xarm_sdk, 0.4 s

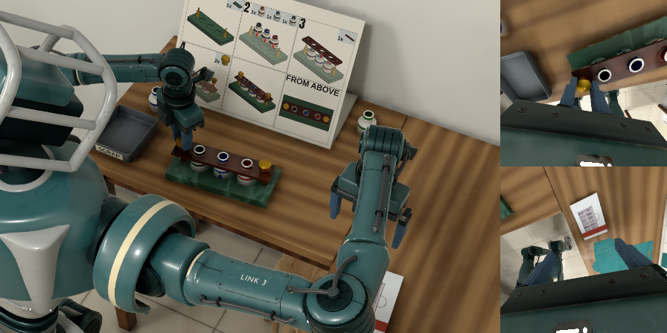R 361 -448 242, 0 0 -100, 0 -100 0, 110. L 471 28 88, 0 0 -100, -37 -93 0, 26. Base. Camera -505 -719 1412, 56 33 -76, 52 -85 2
right.set_servo_cartesian([361.1, -448.4, 242.4, -180.0, 0.0, 0.0])
right.set_gripper_position(850)
left.set_servo_cartesian([471.3, 27.6, 87.9, 180.0, -0.1, -21.5])
left.set_gripper_position(197)
base.move(0.0, 0.0, 0.0)

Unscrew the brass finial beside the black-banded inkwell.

left.set_servo_cartesian([471.3, 27.6, 87.8, 180.0, -0.1, 0.0])
left.set_gripper_position(163)
base.move(-0.2, 0.1, 0.0)
